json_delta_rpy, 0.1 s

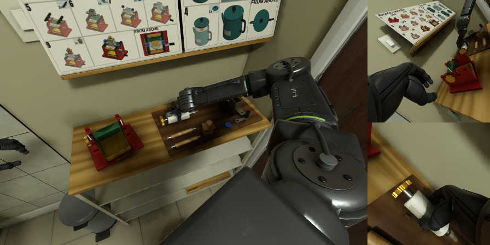R 533 -335 51, 0 0 -100, 97 -23 1, 37, tips 14 14 104, 17 64 105, 3 64 105, -11 64 102, -24 60 92. L 569 183 199, 23 -39 -89, -45 77 -45, 20, tips 12 -23 104, 18 -56 105, 3 -55 105, -10 -56 102, -23 -58 92. Base. Head -38 50. Camera 115 -48 606, 51 -40 -76, -62 -79 0

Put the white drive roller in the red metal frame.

{"right": {"position": {"x": 1.2, "y": 11.3, "z": 10.3}, "rotation": {"roll": 0.0, "pitch": -1.7, "yaw": 3.3}, "grip": 0.28, "index": {"index_x": -0.2, "index_y": -0.9, "index_z": 0.0}}}
